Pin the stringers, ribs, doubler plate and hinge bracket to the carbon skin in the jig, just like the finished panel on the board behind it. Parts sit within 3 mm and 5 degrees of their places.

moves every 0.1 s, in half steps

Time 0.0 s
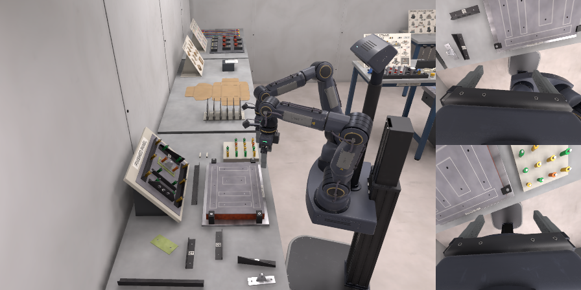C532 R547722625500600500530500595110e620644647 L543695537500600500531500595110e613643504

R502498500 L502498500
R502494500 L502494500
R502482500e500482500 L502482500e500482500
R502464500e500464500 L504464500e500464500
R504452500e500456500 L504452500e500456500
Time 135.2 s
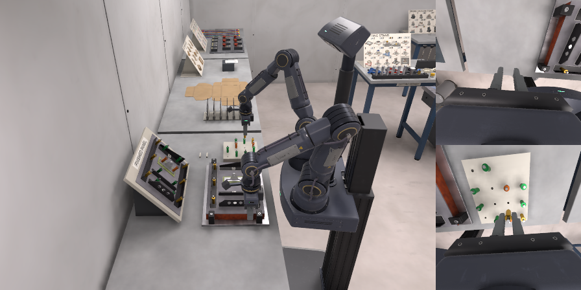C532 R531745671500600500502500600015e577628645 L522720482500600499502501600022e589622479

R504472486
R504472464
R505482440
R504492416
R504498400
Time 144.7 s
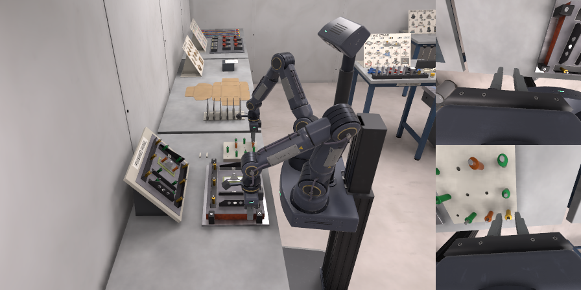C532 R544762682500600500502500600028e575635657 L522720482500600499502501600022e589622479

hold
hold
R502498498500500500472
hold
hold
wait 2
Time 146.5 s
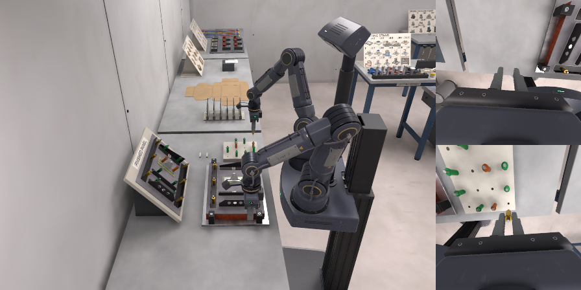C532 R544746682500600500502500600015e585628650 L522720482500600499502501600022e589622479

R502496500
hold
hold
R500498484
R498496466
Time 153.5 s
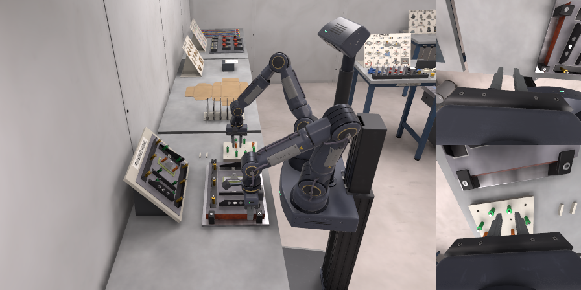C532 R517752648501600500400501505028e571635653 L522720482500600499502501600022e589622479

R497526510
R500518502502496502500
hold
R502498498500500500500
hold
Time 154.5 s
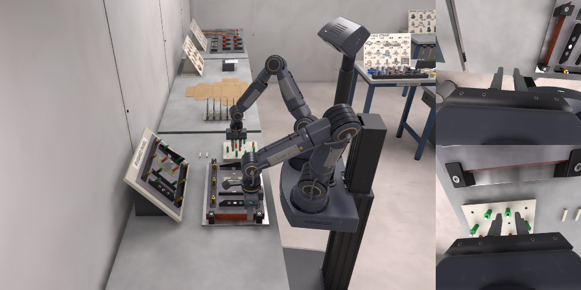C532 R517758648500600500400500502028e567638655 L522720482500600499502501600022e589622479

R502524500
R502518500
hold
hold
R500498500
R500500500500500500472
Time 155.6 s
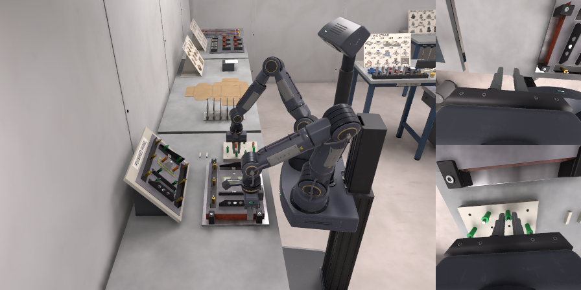C532 R517762648500600500400500502015e564640656 L522720482500600499502501600022e589622479

R502492498
R502482498
R502470498
R502462498
R502450498
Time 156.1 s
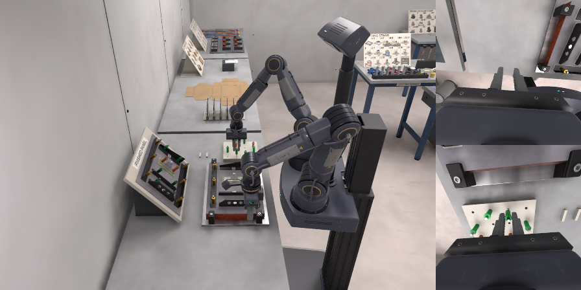C532 R517756648500600500400500502015e568638655 L522720482500600499502501600022e589622479

R502440500
R500442500
R502462500
R502478500
hold
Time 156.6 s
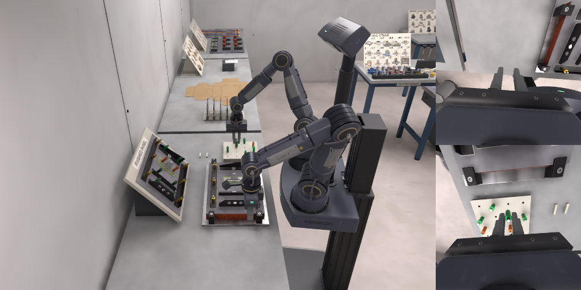C532 R517745648500600500400500502015e575633652 L522720482500600499502501600022e589622479

hold
hold
hold
R502480498
R501462492
R495452471
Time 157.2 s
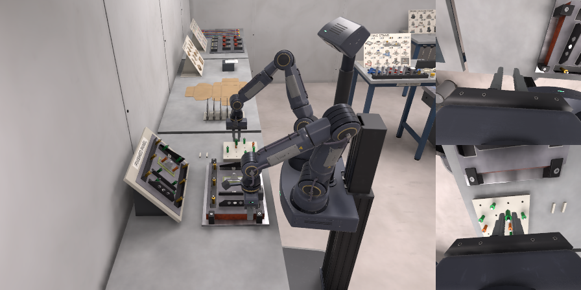C532 R517742648500600500400500502015e577631651 L522720482500600499502501600022e589622479

R490456446
R485472418
R484490395
R483500389
R483500391
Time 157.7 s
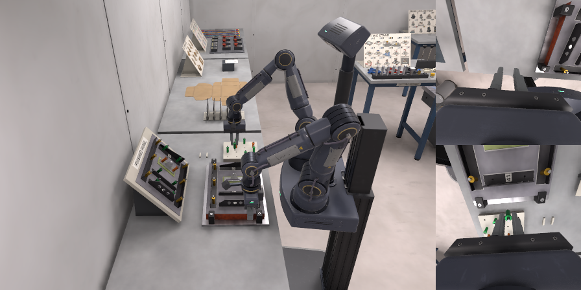C532 R513735626501600501400501502015e573630645 L522720482500600499502501600022e589622479

R479500389
R477500389
R479500389500500502500
R479500385
R479502389
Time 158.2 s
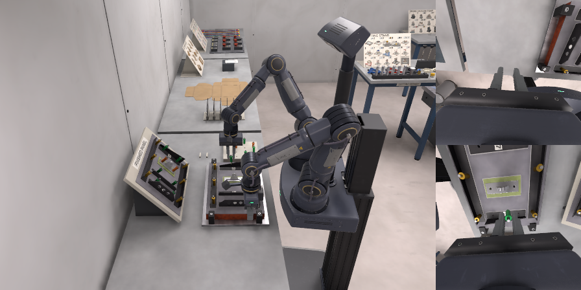C532 R507736596500600501400500502015e559632634 L522720481500600499502501600022e589622479

R479502389
R479502389
R479502391
R481502389
R483504389
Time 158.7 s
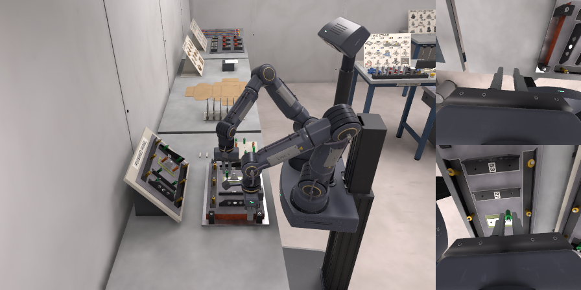C532 R502737569500600501400500502015e546638617 L522720481500600499502501600022e589622479

R484504393
R485508404
R491526426
R495542457
R498542484
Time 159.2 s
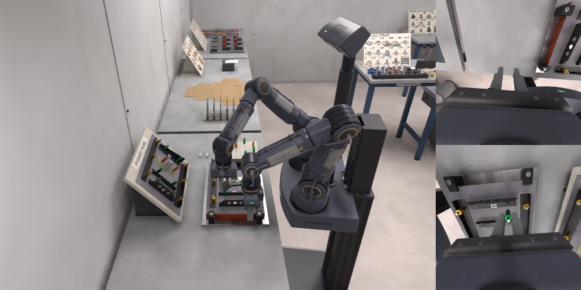C532 R498741544500600501400500502015e538646600 L522720481500600500502500600022e590622479

R500530498
R504516502
hold
hold
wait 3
R504498504
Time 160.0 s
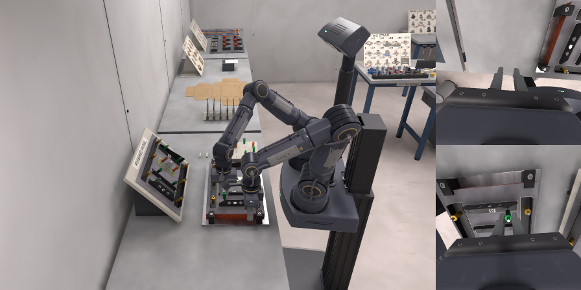C532 R498747543500600500400500502015e537648598 L522720481500600500502500600022e590622479

hold
hold
hold
R500506500
R500516500
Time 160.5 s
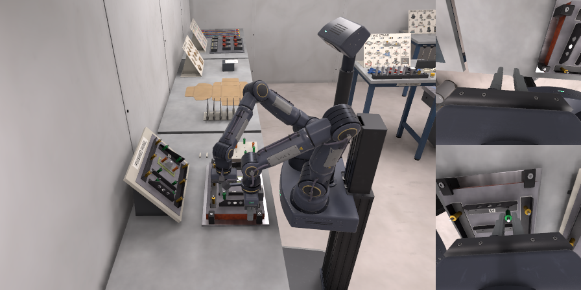C532 R498748543500600500400500502015e537648598 L522720481500600500502500600022e589622479

R500520500
R502520500
R502520500
R504522500
R502524500
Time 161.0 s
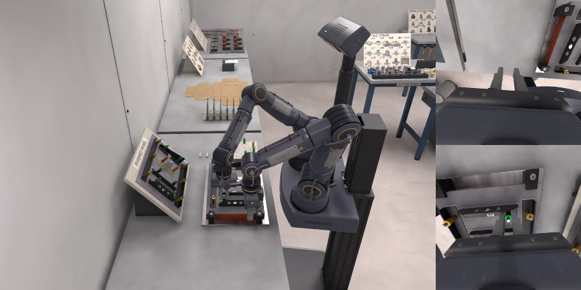C532 R498753543500600500400500502015e535651597 L522720481500600500502500600022e589622479

R500522500
R502520502
R502512502
R502506504
R502502504
hold
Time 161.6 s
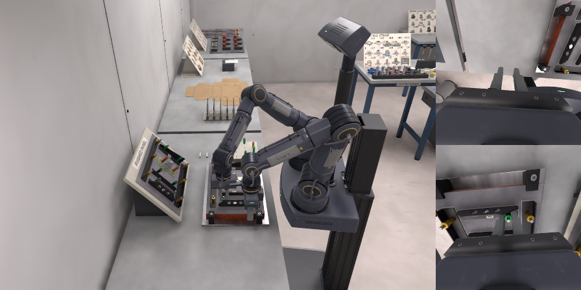C532 R498755542500600500400500502015e535652596 L522720481500600500502500600022e589622479

hold
hold
R502502502500500500514
R502502502500500500509
hold
hold
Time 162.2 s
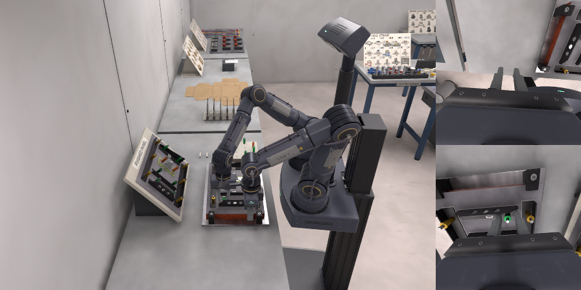C532 R498755543500600500400500502029e534652596 L522720481500600500502500600022e589622479

hold
hold
R504492502
R504476502
R504462502
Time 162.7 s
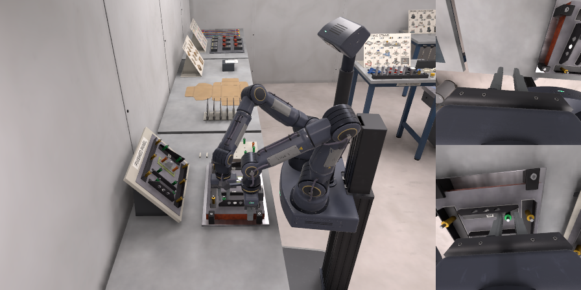C532 R498753543500600500400500502024e535651597 L522720481500600500502500600022e590622479

R505456509
R509464525500500500504
R516478552
R523492575
R531496594
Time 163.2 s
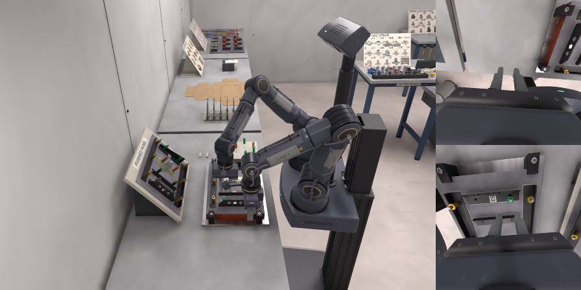C532 R501746553500600500400500502028e540644606 L522720481500600500502500600022e589622479

R534496603
R538496605
R540496609
R538498609
R536500607
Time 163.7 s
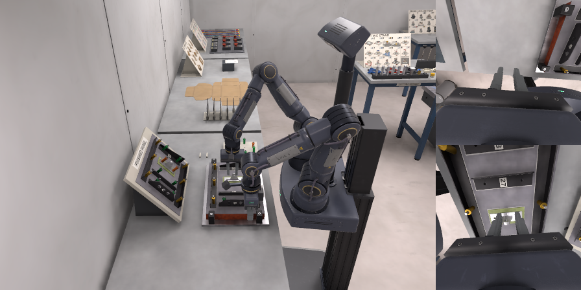C532 R509745578500600500400500502028e551635625 L522720481500600500502500600022e589622479

R536500607
R536498607
R534494605
R532492606
R532494604
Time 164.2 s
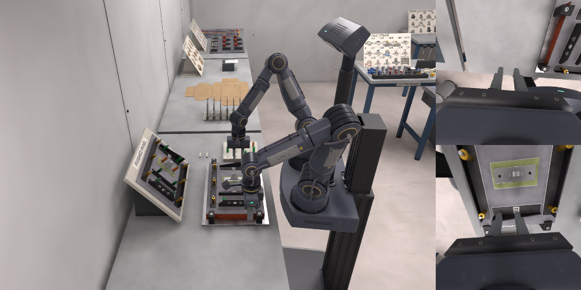C532 R518745609500600500400500502028e565631640 L522720482500600500502500600022e589622479

R536496607
R536496605
R536498605
R533502598
R530512590
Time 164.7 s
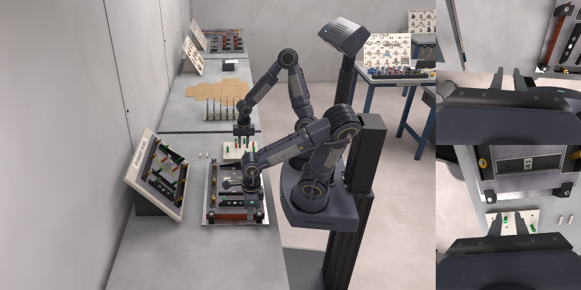C532 R527744637500600500400500502028e580629648 L522720482500600500502500600022e589622479

R522530569
R515542544
R507542523
R505530511
R502516502
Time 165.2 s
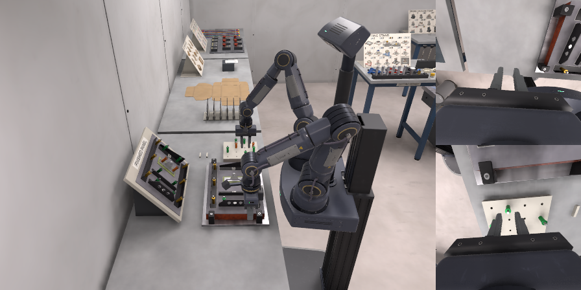C532 R530753648500600500400500502028e577632653 L522720482500600499502501600022e589622479

hold
hold
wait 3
R502498498
hold
hold
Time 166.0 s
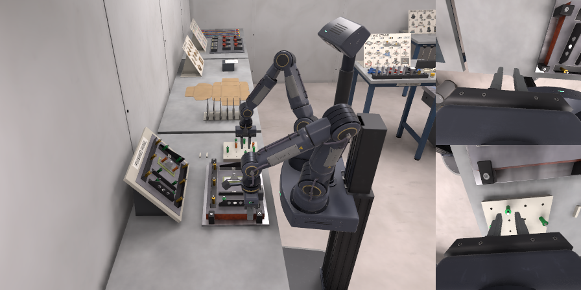C532 R530754648500600500400500502028e577632653 L522720482500600499502501600022e589622479

R502508496
R502518496
R502526498
R502526500
R502524500
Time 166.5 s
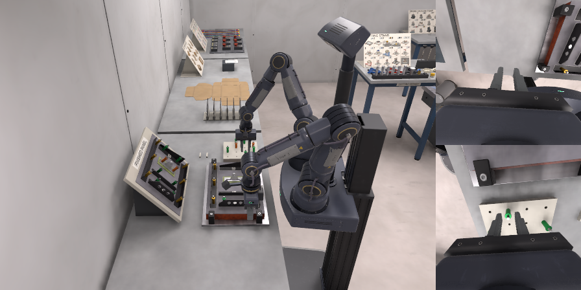C532 R530760648500600500400500502028e573635654 L522720482500600499502501600022e589622479

R502518500
R502510500
hold
hold
R502498500500500500472
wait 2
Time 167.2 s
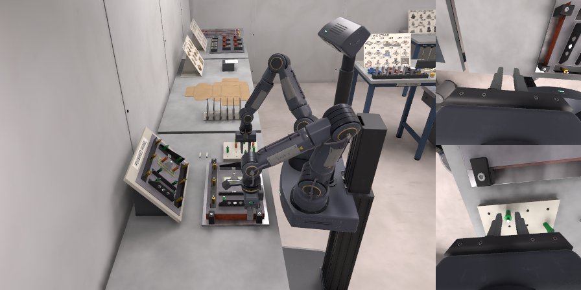C532 R530762648500600500400500502028e570636654 L522720482500600499502501600022e589622479

hold
hold
hold
R502498500
R502488500
R502476498
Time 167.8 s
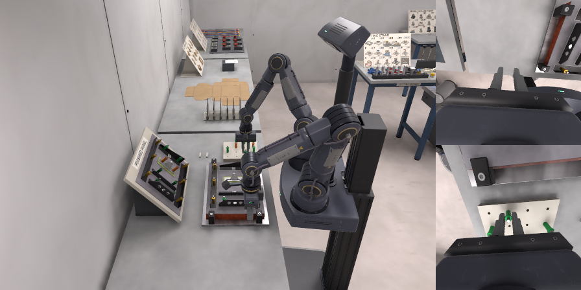C532 R530762648500600500400500502015e571636654 L522720482500600499502501600022e589622479

R502464498
R500454498
R500442498
R500438498
R500452500
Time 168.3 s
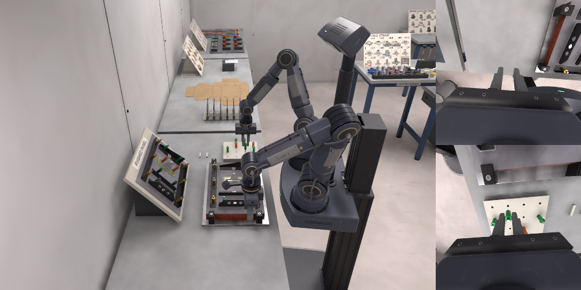C532 R529750648500600500400500502015e581630651 L522720482500600499502501600022e589622479

R500470500
R502486500
hold
R502498500
hold
R502496498
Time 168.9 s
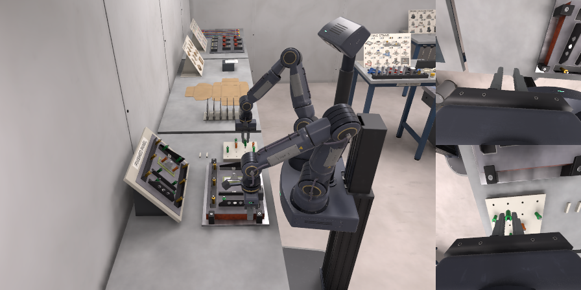C532 R529744648500600500400500502015e584628650 L522720482500600499502501600022e589622479

R502482498
R501466492
R501458474
R500458450
R499476421
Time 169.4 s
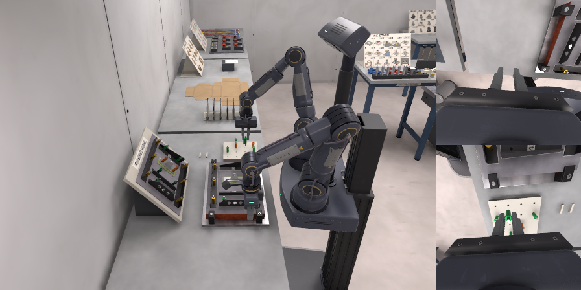C532 R529736642500600500400500502015e589626647 L522720482500600499502501600022e589622479

R496494401
R493506390
R493510390
R495510389
R495508389
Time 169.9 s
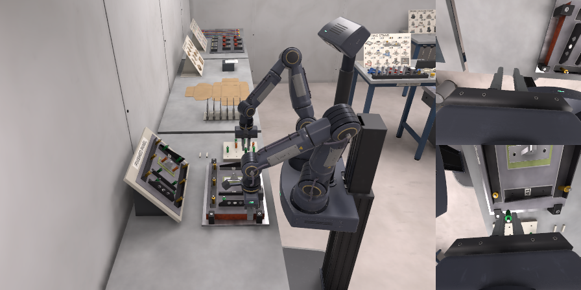C532 R527737614500600501400500502015e579626642 L522720482500600499502501600022e589622479

R493506388
R491504390
R491504388e434514458
R491506388
R490506392
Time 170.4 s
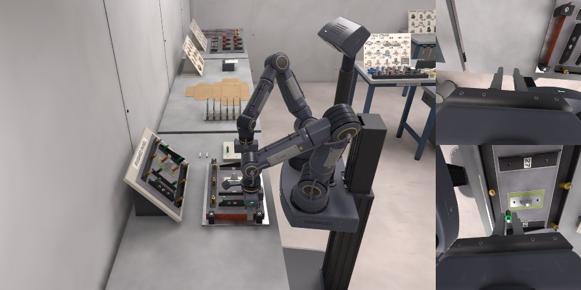C532 R525739584500600501400500502015e562629631 L522720481500600499502501600022e589622479

R492506392
R495506391
R493506390
R492506392
R496506401
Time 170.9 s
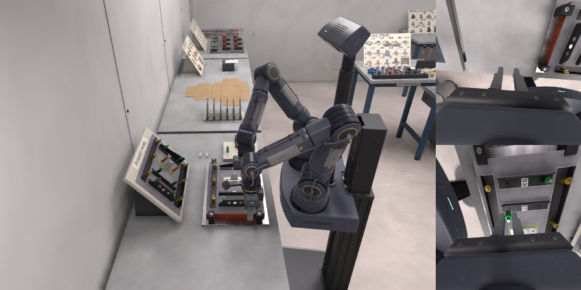C532 R523741555501600501400500502015e549635611 L522720481500600499502501600022e589622479

R497510423
R498516447
R499522474
R501522492
R502514502
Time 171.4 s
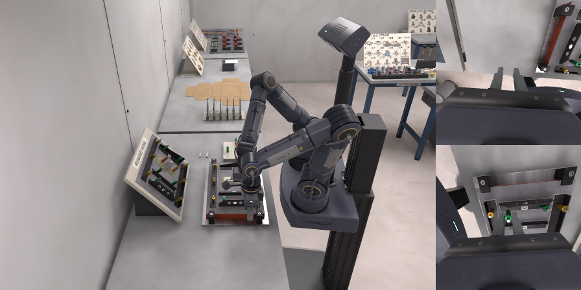C532 R522746542500600500400500502015e545639600 L522720481500600499502501600022e589622479

hold
R502500502
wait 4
R504498504
hold
hold
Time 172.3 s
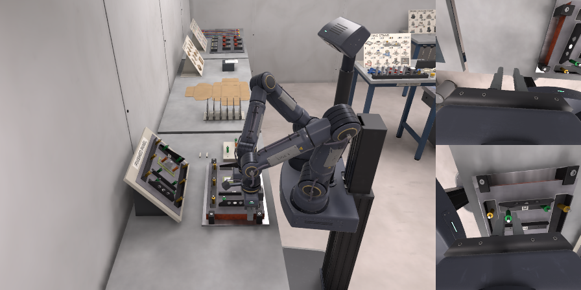C532 R522746542500600500400500502015e544640600 L522720481500600500502500600022e589622479

hold
R500508500
R498518498
R500522498
R502520500
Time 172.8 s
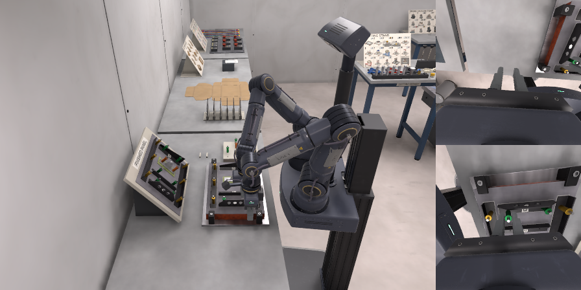C532 R522750541500600500400500502015e543641599 L522720481500600500502500600022e589622479

R504520502
R504520502
R504522502
R504520500
R504518502
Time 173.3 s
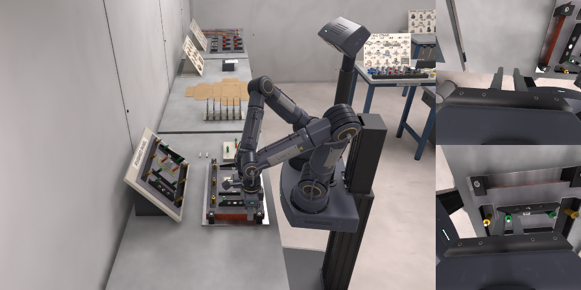C532 R522754541500600500400500502015e542643597 L522720481500600500502500600022e589622479

R504510502500500500500
R504506502
R504502502
R504500502
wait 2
R504500502500500500514
R504500502500500500509
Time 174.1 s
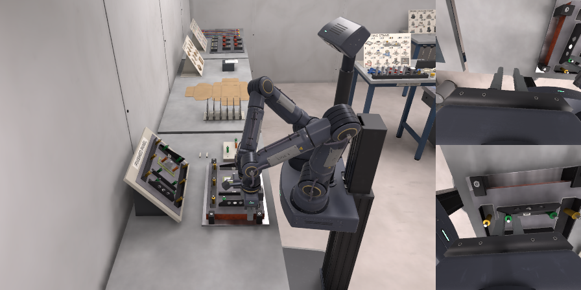C532 R522754541500600500400500502015e542643597 L522720481500600500502500600022e589622479

hold
hold
hold
hold
R502490500
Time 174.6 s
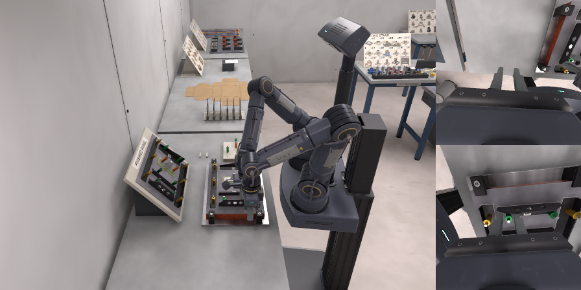C532 R522755542500600500400500502024e542643597 L522720481500600500502500600022e589622479

R502476500
R502464504
R501458510
R498466530500500500504
R493482560
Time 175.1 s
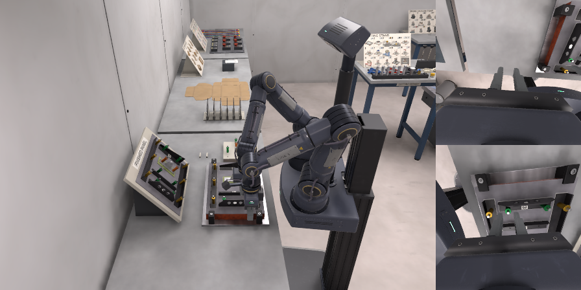C532 R522747543500600500400500502024e545639602 L522720481500600500502500600022e589622479

R490496585
R486500603
R485500609
R489498613
R489496607
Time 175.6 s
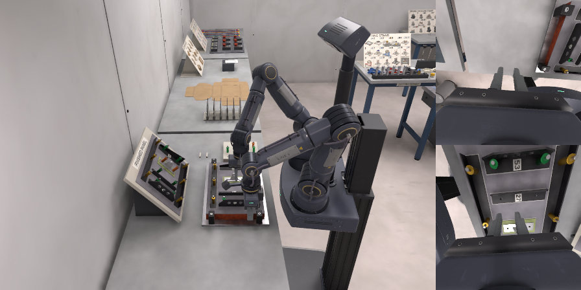C532 R518746570500600500400500502028e550635620 L522720481500600500502500600022e589622479

R487496607
R485496611
R487498607
R489498609
R489498609
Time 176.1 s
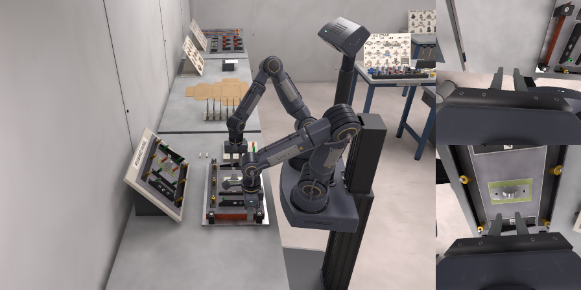C532 R514746596500600500400500502028e558634637 L522720481500600500502500600022e589622479

R487498609
R488498605
R485498609
R487498607
R487496609
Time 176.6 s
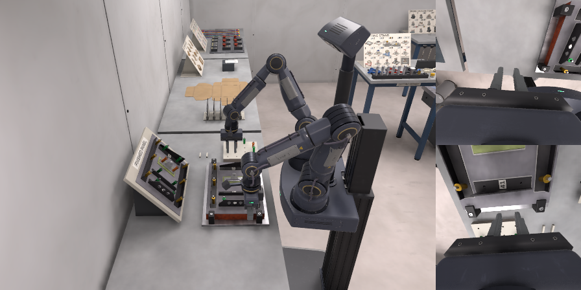C532 R509745628500600500400500502028e566635649 L522720482500600500502500600022e589622479

R487496609e518514538
R489500607e514518538
R492504600
R492518584
R495536562
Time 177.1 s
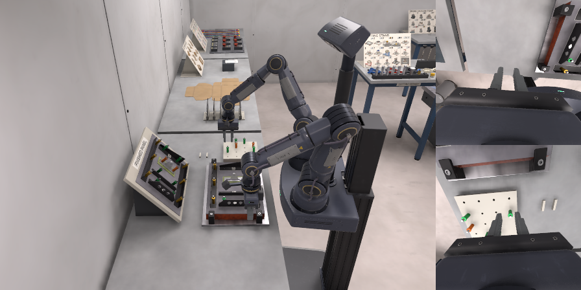C532 R506746655500600500400500502028e568639658 L522720482500600499502501600022e589622479

R497546540
R498538516
R502522504
R502510500
hold
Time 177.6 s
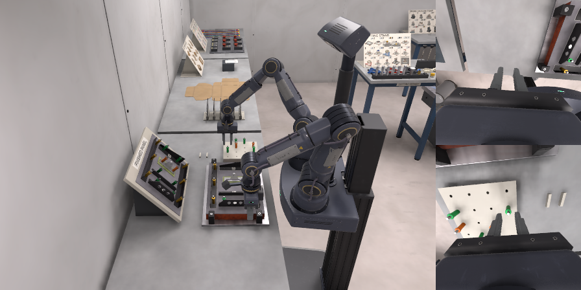C532 R505755660500600500400500502028e565644661 L522720482500600499502501600022e589622479

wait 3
R502498498
R502498496
hold
R500498498
hold
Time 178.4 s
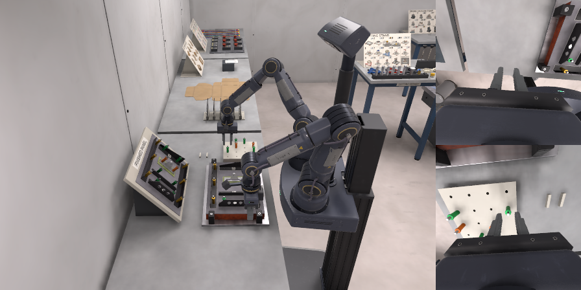C532 R505755660500600500400500502028e565644661 L522720482500600499502501600022e589622479

hold
R502506498
R502516498
R502524498
R502526498
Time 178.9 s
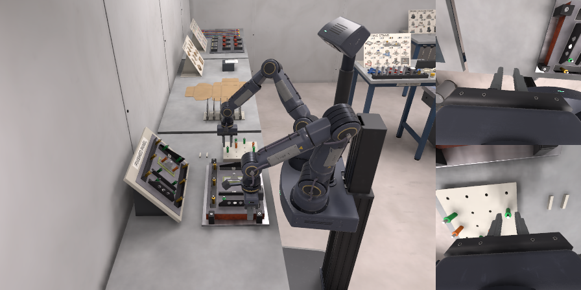C532 R505759660500600500400500502028e563646661 L522720482500600499502501600022e589622479

R502522500
R502516502
R502510502
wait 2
R502498498500500500472
hold
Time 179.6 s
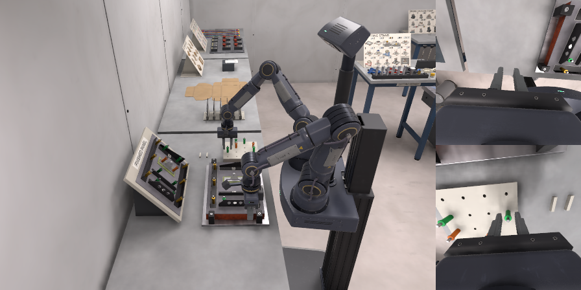C532 R505762660500600500400500502028e561648662 L522720482500600499502501600022e589622479

hold
hold
hold
hold
R502496500
R502488500
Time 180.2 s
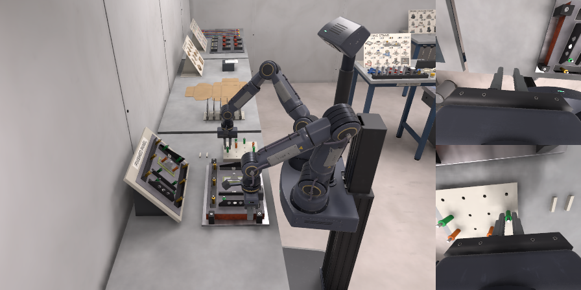C532 R505762660500600500400500502015e561648662 L522720482500600499502501600022e589622479

R500476500
R500464500
R500454498
R500442498
R502438498
